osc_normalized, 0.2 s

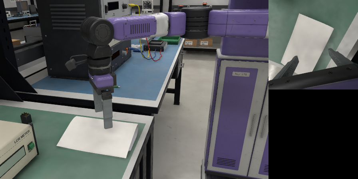R 432 -624 902, 0 0 -100, -79 -61 0, 102. Camera 1025 -354 1256, -89 -25 -38, -26 96 -1

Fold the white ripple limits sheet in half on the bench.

[-0.024, 0.000, 0.004, 0.001, 0.000, 0.218, -0.92]
